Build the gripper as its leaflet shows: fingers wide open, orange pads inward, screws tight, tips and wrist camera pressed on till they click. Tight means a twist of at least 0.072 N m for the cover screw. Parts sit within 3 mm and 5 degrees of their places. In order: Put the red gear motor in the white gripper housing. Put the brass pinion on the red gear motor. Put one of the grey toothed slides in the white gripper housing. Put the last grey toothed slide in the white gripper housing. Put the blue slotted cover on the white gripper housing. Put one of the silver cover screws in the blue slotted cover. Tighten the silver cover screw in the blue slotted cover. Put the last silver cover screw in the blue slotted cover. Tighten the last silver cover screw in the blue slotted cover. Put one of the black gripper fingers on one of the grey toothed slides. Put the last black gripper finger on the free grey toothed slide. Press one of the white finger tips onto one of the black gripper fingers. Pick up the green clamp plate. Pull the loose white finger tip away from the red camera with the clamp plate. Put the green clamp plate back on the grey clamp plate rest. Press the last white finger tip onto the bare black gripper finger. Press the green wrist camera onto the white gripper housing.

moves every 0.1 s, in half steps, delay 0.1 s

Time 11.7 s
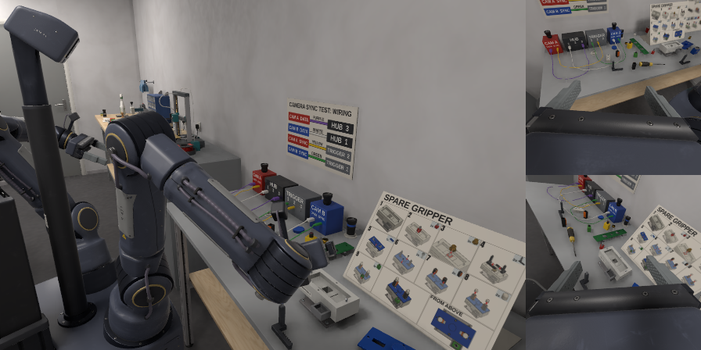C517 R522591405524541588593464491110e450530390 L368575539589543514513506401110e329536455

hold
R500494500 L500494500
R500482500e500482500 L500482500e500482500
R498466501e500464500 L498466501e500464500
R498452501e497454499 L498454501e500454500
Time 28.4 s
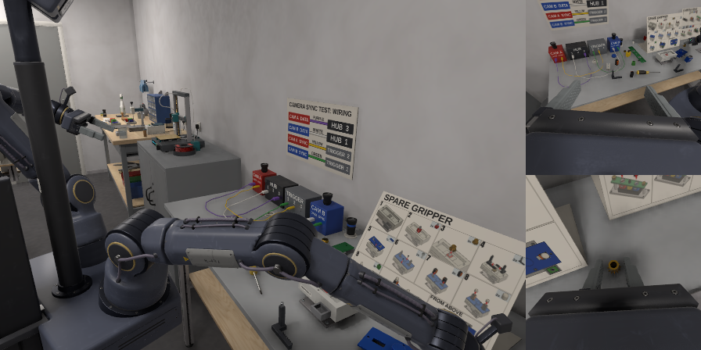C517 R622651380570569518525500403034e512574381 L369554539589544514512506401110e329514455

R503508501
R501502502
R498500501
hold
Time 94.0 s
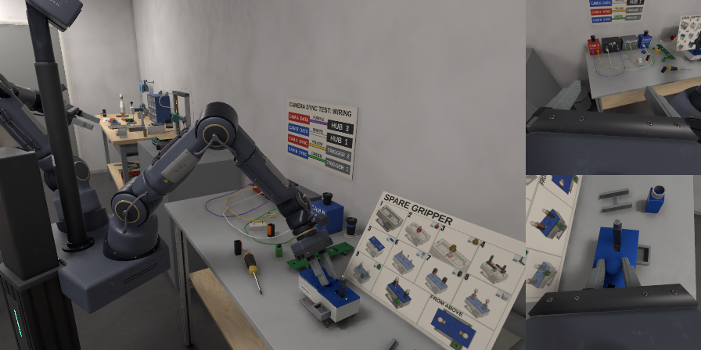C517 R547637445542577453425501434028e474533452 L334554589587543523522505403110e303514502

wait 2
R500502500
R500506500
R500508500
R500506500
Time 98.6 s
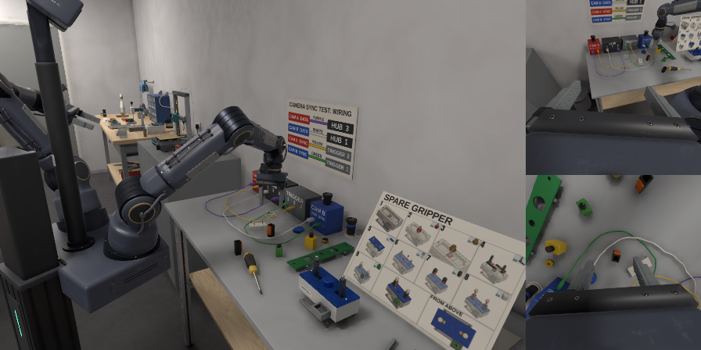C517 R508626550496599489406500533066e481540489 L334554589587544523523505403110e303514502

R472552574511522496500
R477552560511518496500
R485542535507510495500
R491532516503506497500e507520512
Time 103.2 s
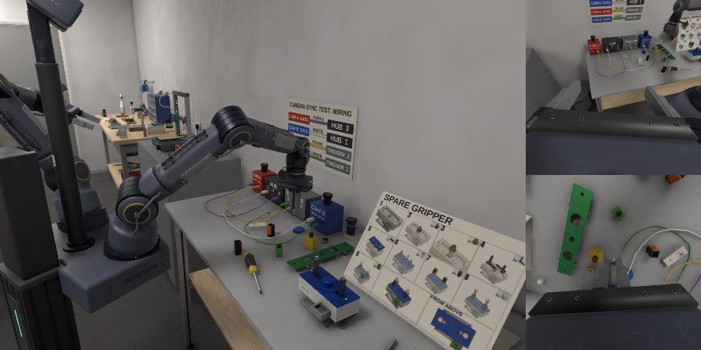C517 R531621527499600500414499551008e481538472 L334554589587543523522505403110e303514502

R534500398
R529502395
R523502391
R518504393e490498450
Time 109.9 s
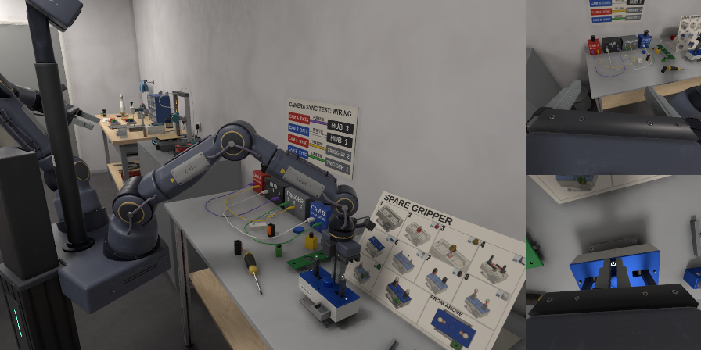C517 R553639450499600500536500407008e485544462 L334554589587543523523506403110e303514502

hold
R503498501500500500500
hold
hold
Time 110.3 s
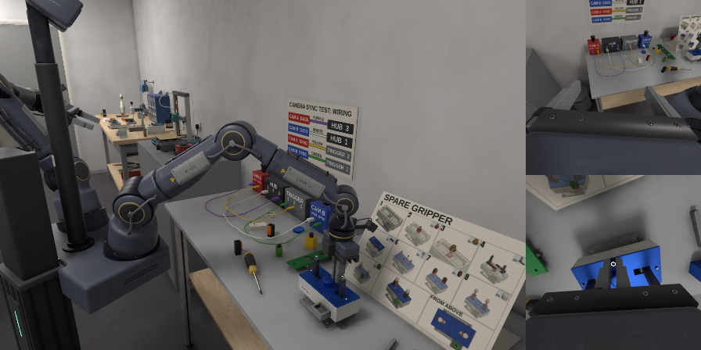C517 R553639450499600500532500405008e485544463 L334554589587543523523506403110e303514502

R500498500500500500500
hold
hold
hold
R498498501500500500500
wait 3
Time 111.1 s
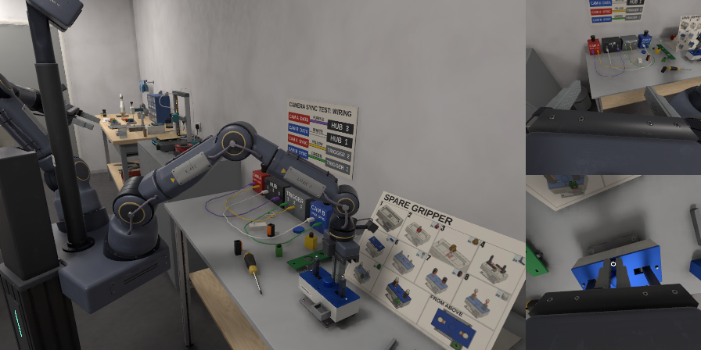C517 R553639450498600500531500405008e485544463 L334554589587544523523506403110e303514502

R498498501500500500514
R498498501500500500507
hold
hold
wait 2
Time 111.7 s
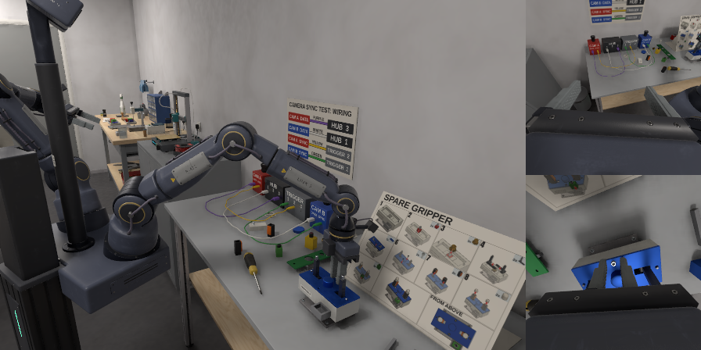C517 R553639450498600499531500405017e485544463 L334554589587544523523506403110e303514502

hold
R500486500501488497500
R500468500501472497500
R500466500499446498500
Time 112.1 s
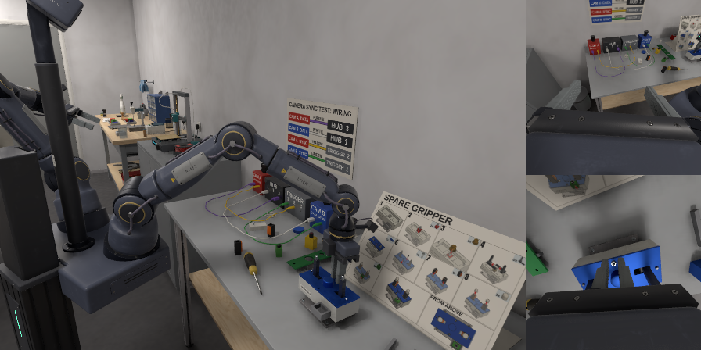C517 R553638450499600500534500406015e485544463 L335554589587544523523506403110e303514502

R498482501500416500500
R498496501500396500500
R499498498500390500500
R498498501501388502500
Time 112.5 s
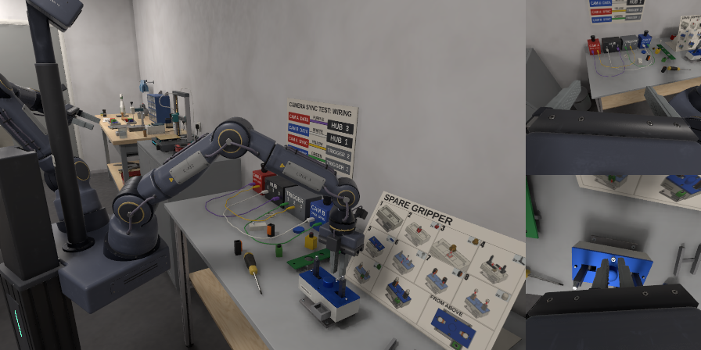C517 R553634450500600499578500438015e483541460 L334554589587544523522505403110e303514502

R497498499501392502500
R498500501502388499500
R498498501502392499500e497502474
R497498499500390500500
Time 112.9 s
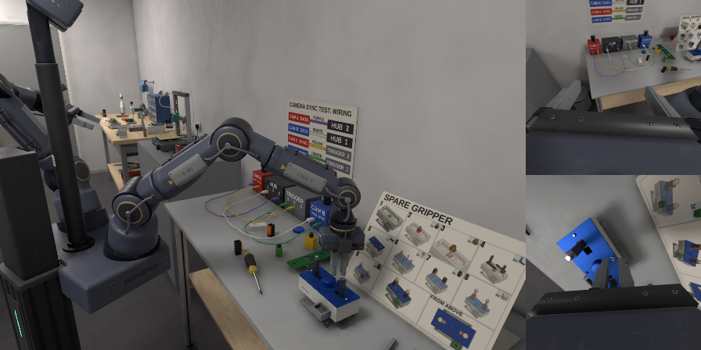C517 R553634450500600500599500514015e483542457 L334554589587544523522506403110e303514502

R497498499500390500500
R498498501500392500500
R498498501501392502500
R498498501501388502500
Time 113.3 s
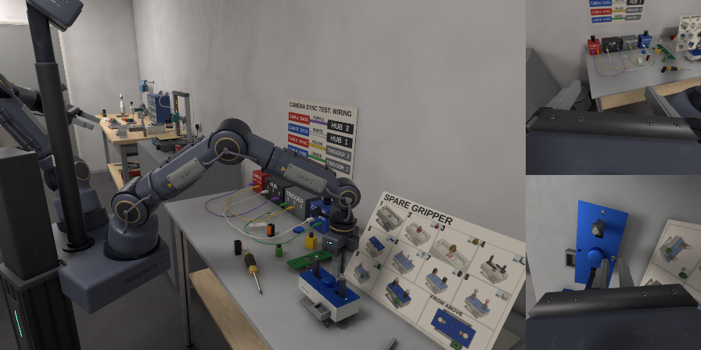C517 R553634450500600500560500580015e482542452 L334554589587544523522505403110e303514502

R498498501500388500500
R498498501500390500500
R498498501500390500500e497510475
R497500499501388502500
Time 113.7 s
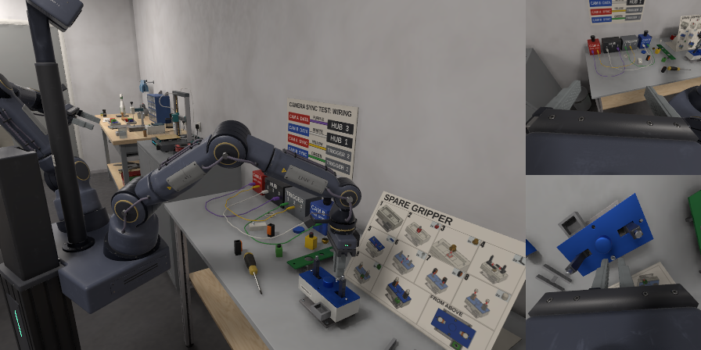C517 R553634450500600499484501599015e482543449 L334554589587544523522505403110e303514502

R497498499502388499500
R498510501502408499500
R498530501500436500500
R498532501500466500500
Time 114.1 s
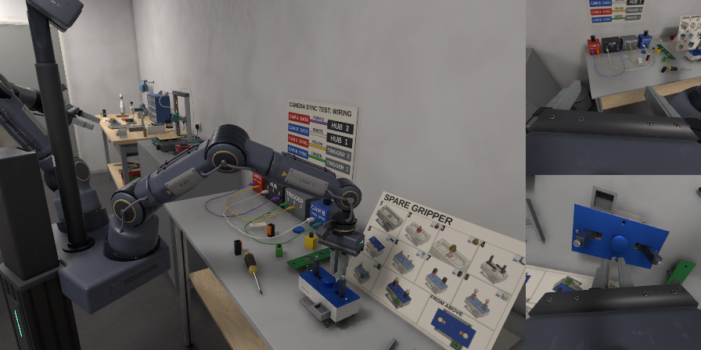C517 R553635450500600500420500560015e481546444 L334554589587543523522506403110e303515502

R498516501500486500500
hold
hold
R498498501500502500485
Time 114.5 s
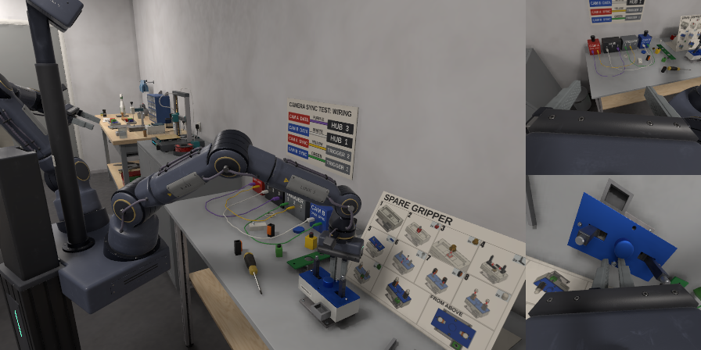C517 R553639450499600500411499546015e482548443 L334554589587544523523506403110e303515502

hold
hold
hold
R500498500499510498500
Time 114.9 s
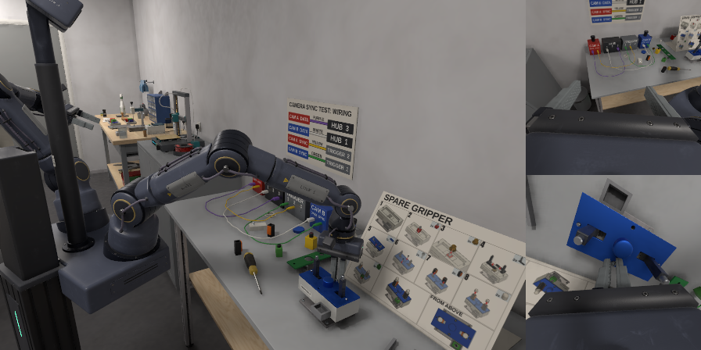C517 R553639450499600500412499547008e483548443 L334554589587543523523506403110e303515502

R500498500499546498500
R500498500499582498500
R500498500500600500500
R500498500500602500500
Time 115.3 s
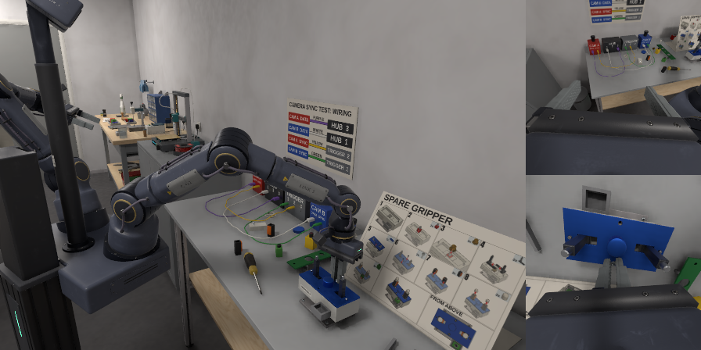C517 R553639450500600500437500578008e483547445 L334554589587543523523506403110e303515502

R500498500498602501500
R498498501497604499500e501494515
R498498501499606498500
R498498501499604498500
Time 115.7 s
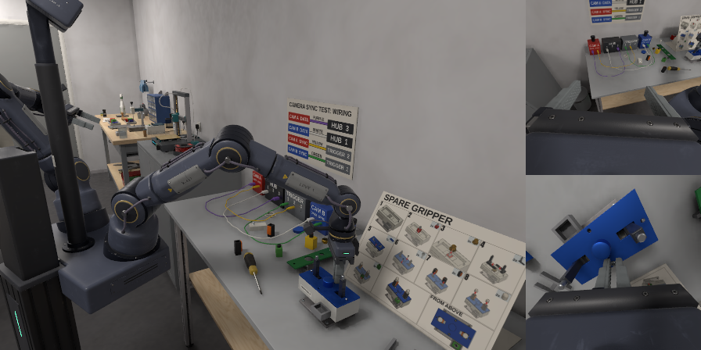C517 R553639450499600499508501600008e483546449 L334554589587544523523506403110e303515502

R498498501500604500500
R499498503500604500500
R499498503500602500500
R499498503500604500500
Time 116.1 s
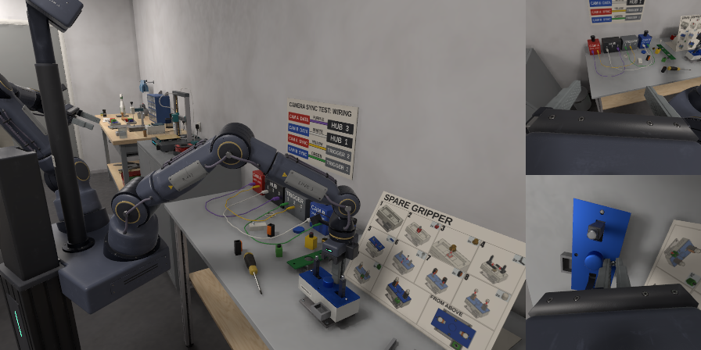C517 R553639450499600500574501567008e484545453 L334554589587543523523506403110e303515502

R499498503499606498500
R501498502499604498500
R501498502499606498500e503498514
R501498502499602498500
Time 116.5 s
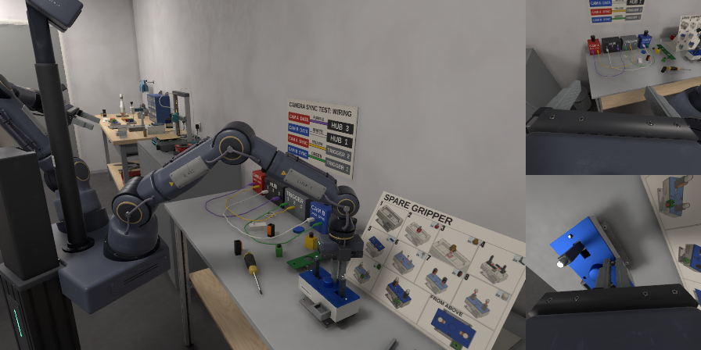C517 R553639450499600500600501496008e484544457 L334554589587543523523506403110e303515502

R501498504499602498500
R501498504499604498500
R501498504499604498500
R503498503499604498500
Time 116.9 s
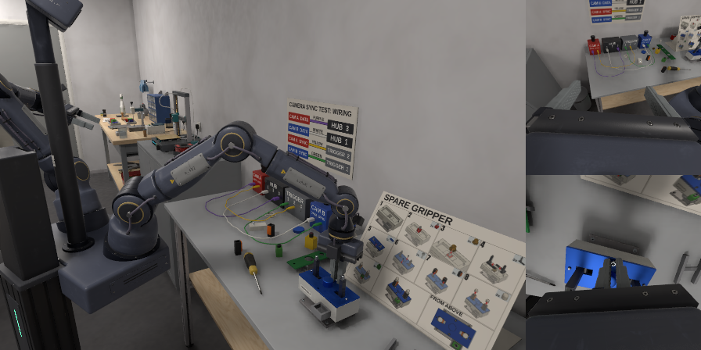C517 R552639450499600500571500429008e485544461 L334554589587543523523506403110e303515502

R503498501499604498500
R503498501499596498500
R503498501499558498500
R503498501499520498500
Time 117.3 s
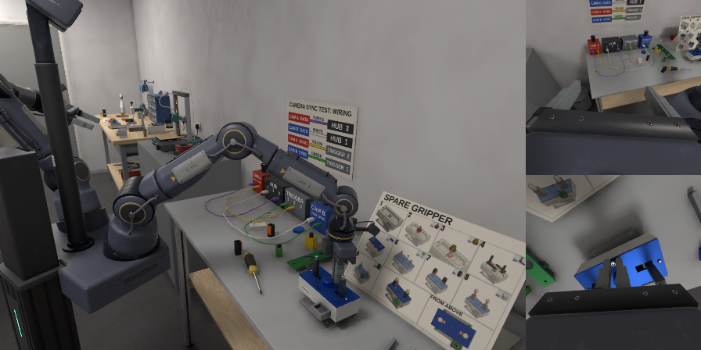C517 R552639450499600500508500400008e486544466 L334554589587543523523505403110e303515502

hold
hold
R498498501500500500500
hold
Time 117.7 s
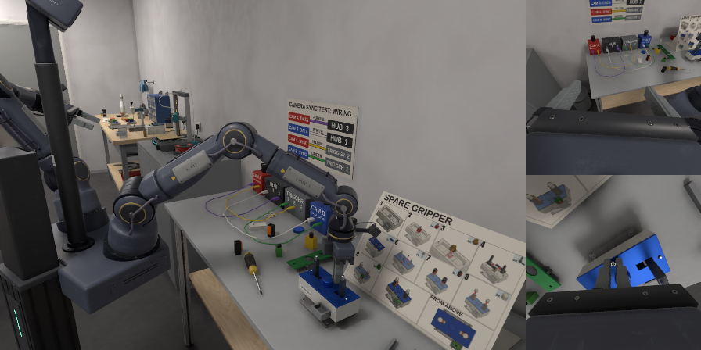C517 R552639450499600500505500400008e486544466 L334554589587543523523506403110e303515502

hold
hold
R500498500500500500514
R500498500500500500507
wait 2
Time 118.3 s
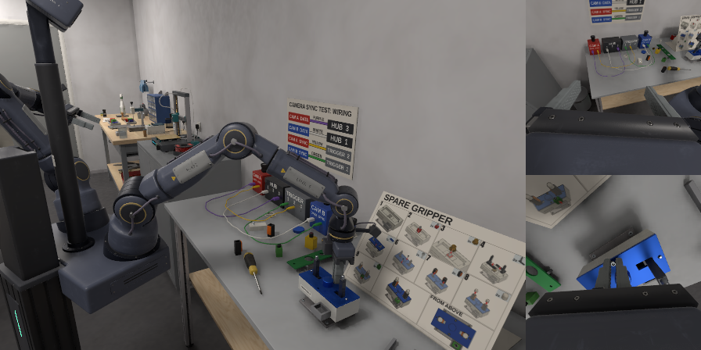C517 R552639450498600500504500400008e486545466 L334554589587543523523506403110e303515502

hold
hold
R497498499500498500500
R498480501499484498500
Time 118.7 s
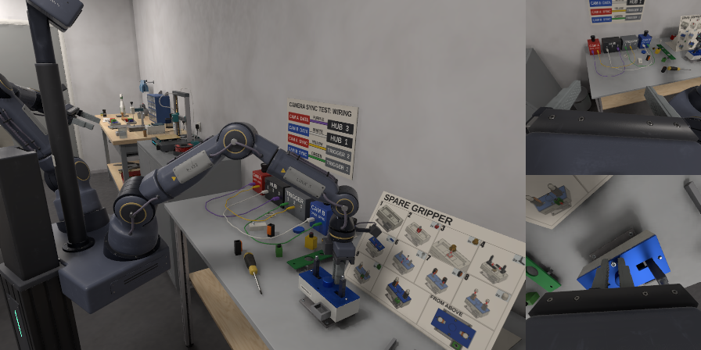C517 R553639450499600500505500400015e486545466 L334554589587544523523506403110e303515502

R500462500501466497500
R501464502502438499500
R500484500500412500500
R498498501500396500500
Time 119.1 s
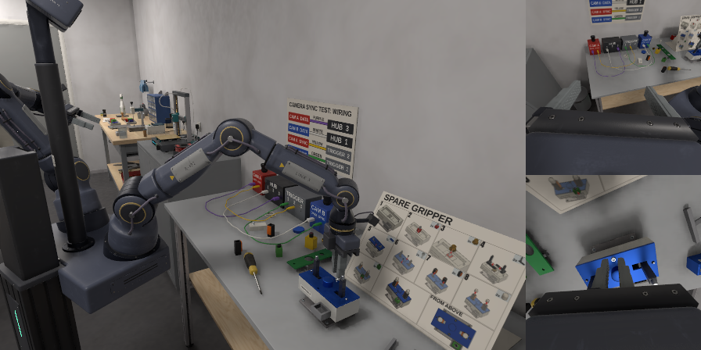C517 R553634450499600500537500407015e484542465 L334554589587543523523506403110e303514502

R498498501500394500500
R497498499500392500500
R497498499500392500500
R497498499501392502500
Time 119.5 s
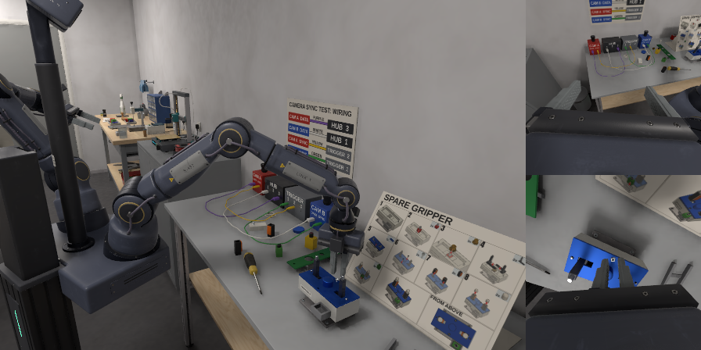C517 R553634450500600499592500460015e483542461 L334554589587544523522505403110e303515502

R498498501503394501500
R498500501502394499500e497502474
R498498501500394500500
R498498501500396500500
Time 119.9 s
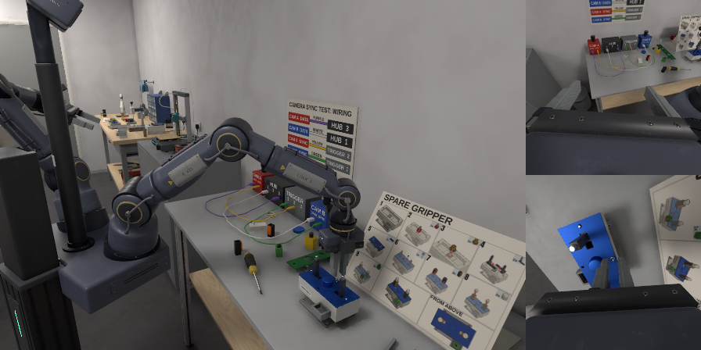C517 R553634450500600500593500536015e483542457 L334554589587544523522506403110e303515502

R498498501500394500500
R497498499500394500500
R498498501501396502500
R497498499501394502500
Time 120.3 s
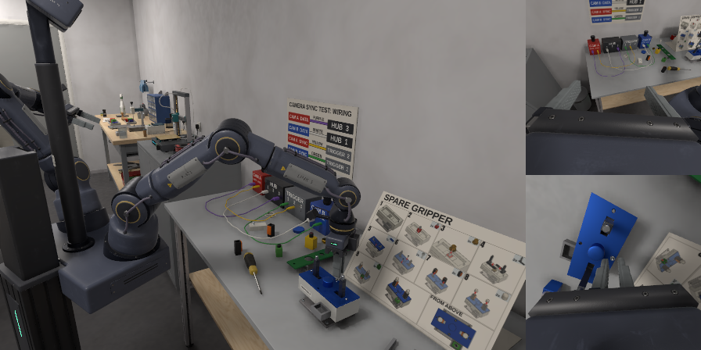C517 R553634450500600499542501591015e482542453 L334554589587544523522506403110e303515502

R498498501500392500500
R497498499502392499500e497506475
R498498501502392499500
R497498499500392500500
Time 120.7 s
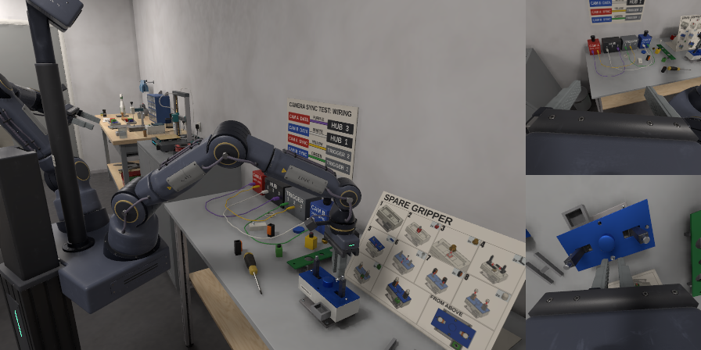C517 R553634450499600500465500594015e482543449 L334554589587544523522505403110e303514502

R499500503500396500500
R498518501500418500500
R498534501500446500500
R497528499500472500500
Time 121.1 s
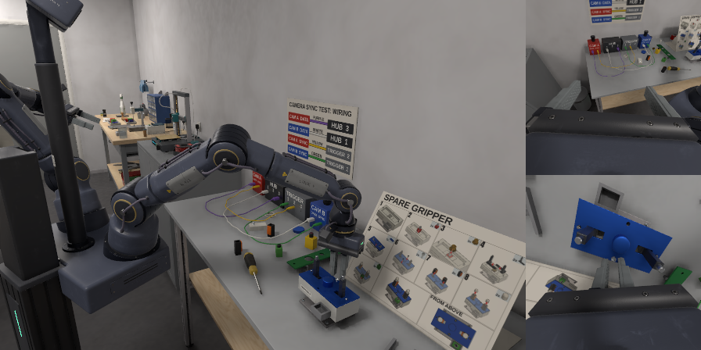C517 R553637450500600500415500553015e482545446 L334554589587543523522505403110e303514502

R498510501
hold
hold
hold
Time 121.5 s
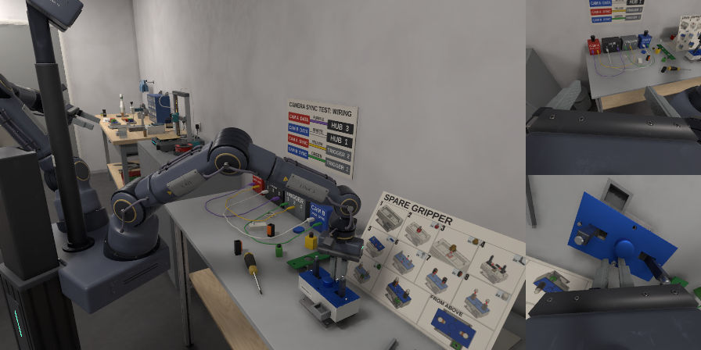C517 R553639450499600500411500546015e483547445 L334554589587544523523506403110e303514502

R498498501500500500485
hold
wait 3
R499498498
R499498498499520498500
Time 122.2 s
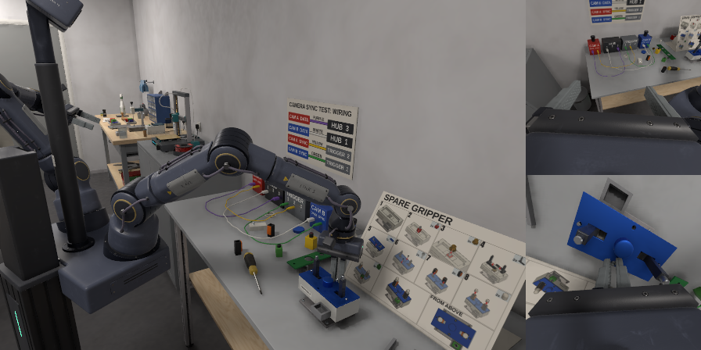C517 R553639451499600500411499546008e483547445 L334554589587543523523506403110e303514502

R499498498499560498500
R499498498500592500500
R499498498498604501500e503498514
R500498500498604501500
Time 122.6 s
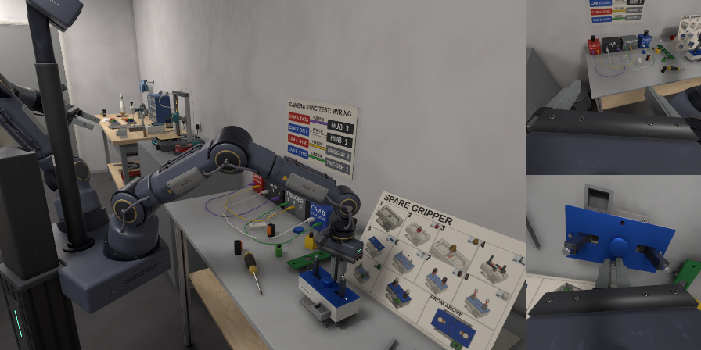C517 R553639450500600500435500576008e483546447 L334554589587543523523506403110e303514502

R498498501499604498500
R498498501499606498500
R498498501500606500500
R498498501500606500500
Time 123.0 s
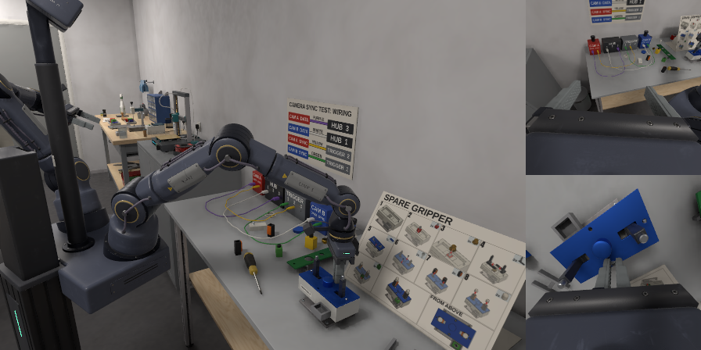C517 R553639450500600500505500600008e483545450 L334554589587544523523506403110e303515502

R498498501498606501500
R499498503498606501500
R499498503500606500500
R499498503499604498500e500496513
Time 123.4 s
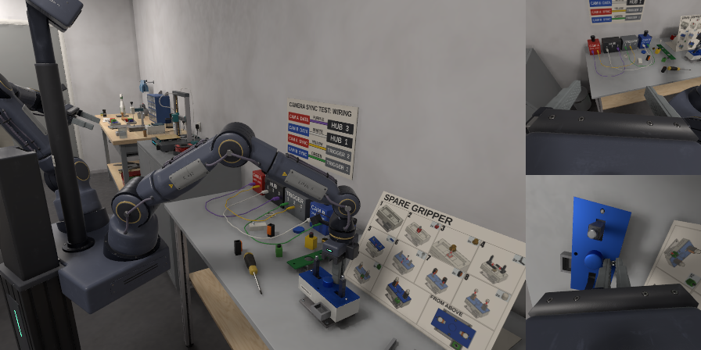C517 R553639450499600499574501567008e484545455 L334554589587543523523506403110e303515502

R499498503499606498500
R499498503499604498500
R501498504499606498500
R501498504499604498500
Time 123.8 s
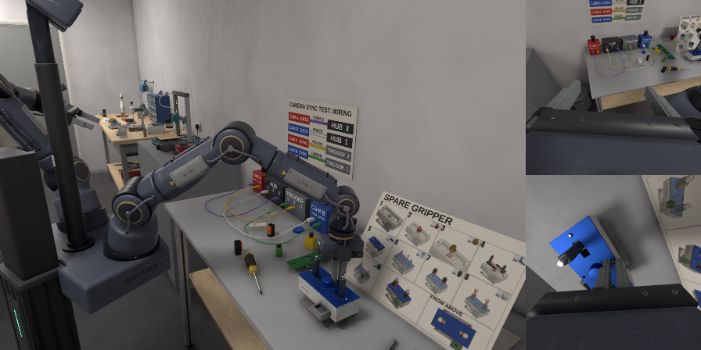C517 R553639450499600499600501498008e485544459 L334554589587543523523506403110e303514502

R501498504499604498500
R501498504499604498500
R503498503499606498500
R503498503499606498500
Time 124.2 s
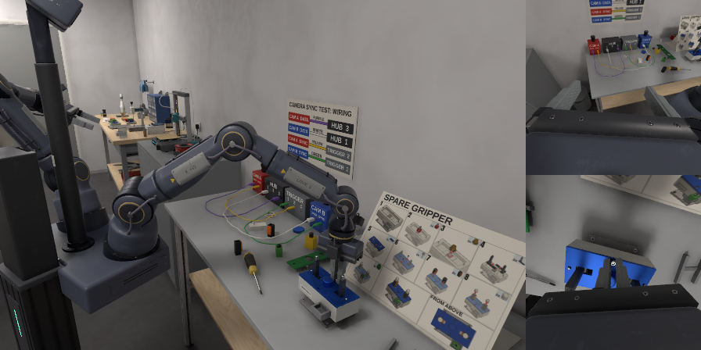C517 R552639450499600499571501429008e485544463 L334554589587543523523506403110e303514502

R503498503499604496500
R503498503499584496500e502500510
R503498501499544498500
R504498500501514497500
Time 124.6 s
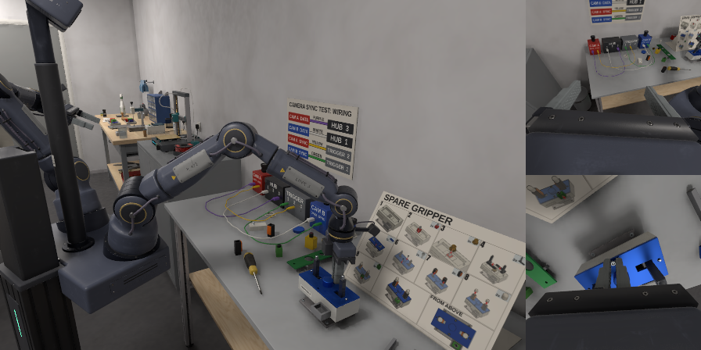C517 R552639450499600499506500400008e486545467 L334554589587543523523505403110e303515502

hold
hold
R500498500500500500500
hold
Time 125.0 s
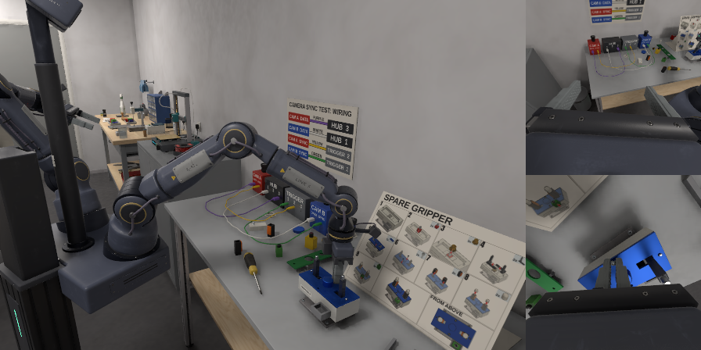C517 R552639450499600500500500400008e486545467 L334554589587543523523506403110e303515502

hold
hold
R498498501500500500500
hold
hold
hold
R498498501500500500515
R498498501500500500507
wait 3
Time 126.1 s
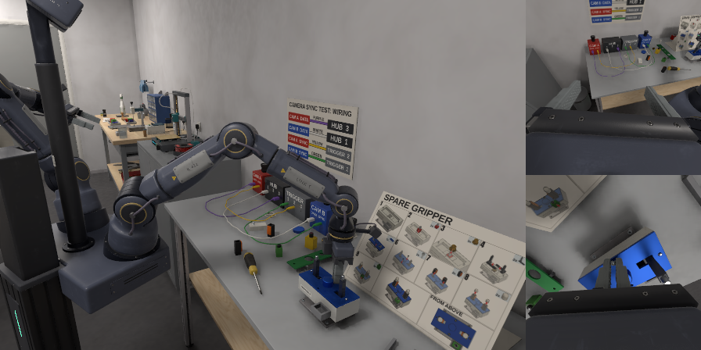C517 R552639450498600500499500400010e486545467 L334554589587544523523506403110e303515502

hold
hold
hold
hold
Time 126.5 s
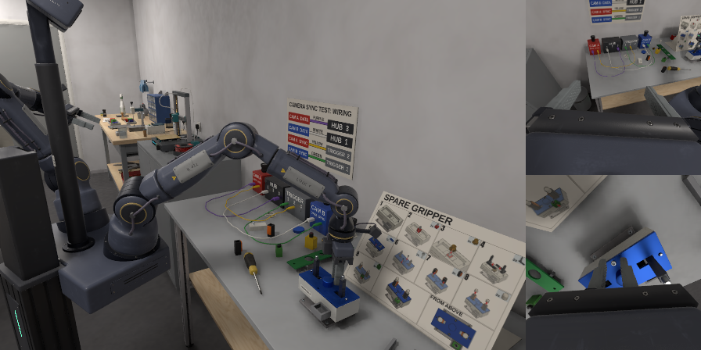C517 R552639450498600500499500400018e486545467 L334554589587544523523506403110e303515502

hold
R499494498500496500500
R502478499499482498500
R503462501500464496500
R501470502501434497500
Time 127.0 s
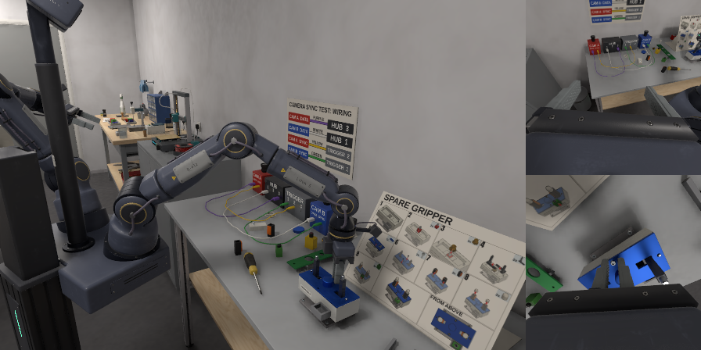C517 R553638450498600500504500400015e485544467 L335554589587544523523506403110e303515502

R498486501500406500500
R497498499501396502500
R499498498500392500500
R500498500502392499500
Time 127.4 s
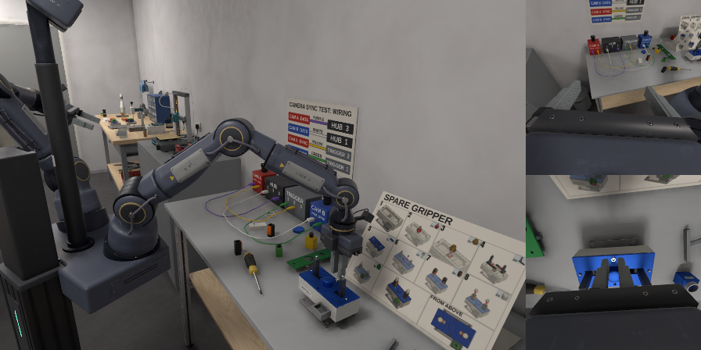C517 R553634450499600500560500420015e484542464 L334554589587544523522505403110e303515502

R498498501502392499500
R497498499500394500500
R498498501500392500500
R498498501501390502500
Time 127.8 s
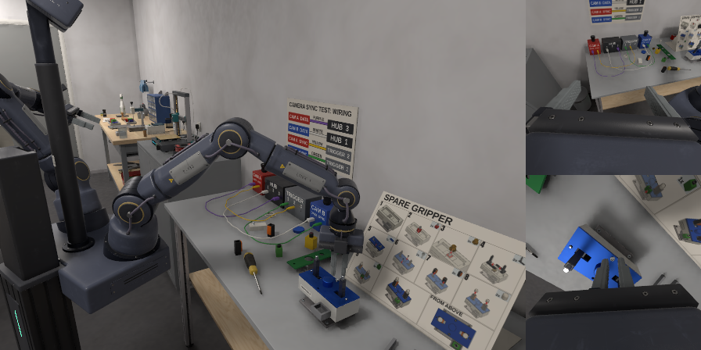C517 R553634450500600500599500485015e483542460 L334554589587544523522506403110e303515502

R498498501501392502500e497504474
R497498499500392500500
R497498499502392499500
R498498501502392499500
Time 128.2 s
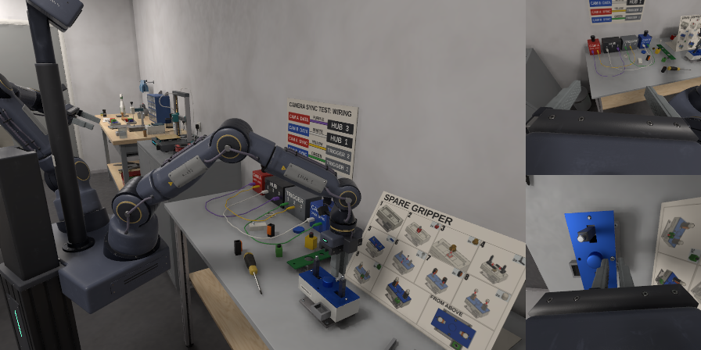C517 R553634450499600499580501560015e483542455 L335554589587544523522506403110e303514502

R498498501500392500500
R498498501500394500500
R498498501500392500500
R497498499500392500500
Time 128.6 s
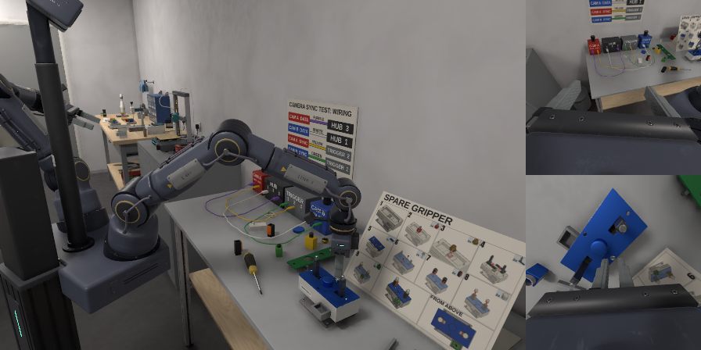C517 R553634450499600500514500599015e482543452 L334554589587544523522505403110e303514502

R498498501500394500500
R498500501500392500500
R498502501500396500500
R496518500501420502500e503516480
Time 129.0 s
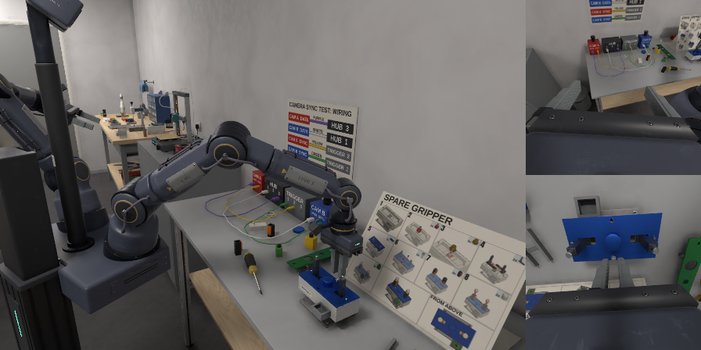C517 R553634450500600500440500580015e482544448 L334554589587544523522506403110e303514502

R496534501500448500500
R498526501500476500500
R498508501500492500500
hold
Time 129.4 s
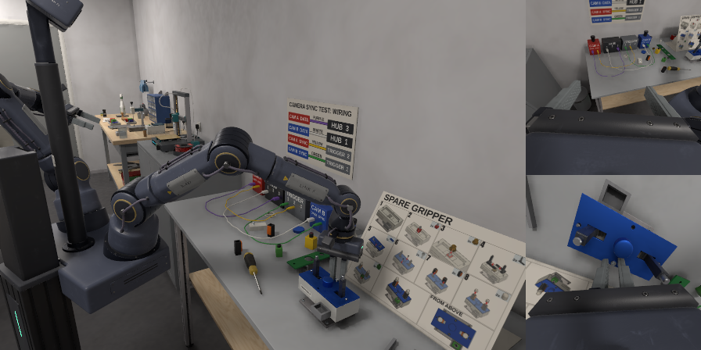C517 R553640450499600500412499548015e483547445 L335554589587544523522506403110e303514502

hold
R498498501500500500485
hold
hold
hold
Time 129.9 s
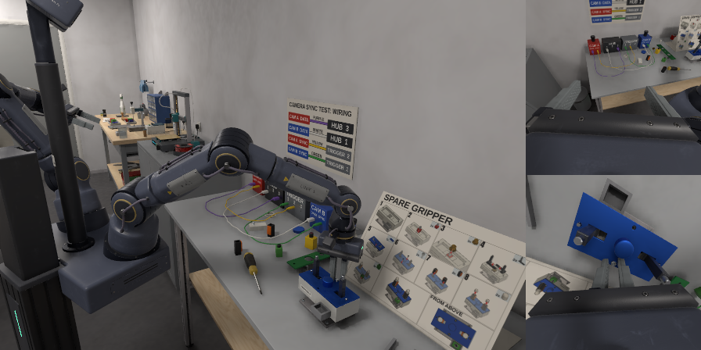C517 R553639450499600500412499547014e483547445 L334554589587544523523506403110e303514502

hold
hold
R500498500499508498500
R500498500499544498500
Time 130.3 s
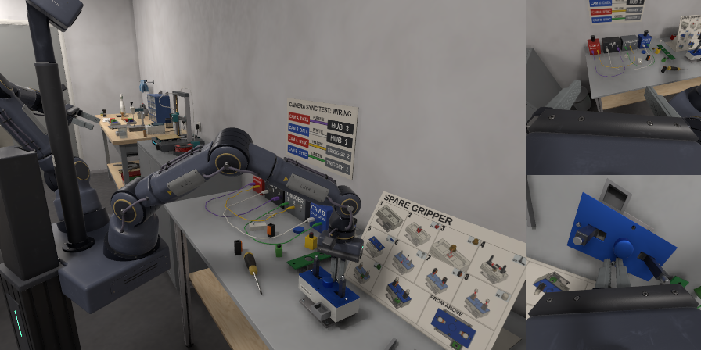C517 R553639450499600500412499548008e483547445 L334554589587543523523506403110e303514502

R500498500499582498500
R500498500499602498500
R500498500500604500500
R500498500500606500500
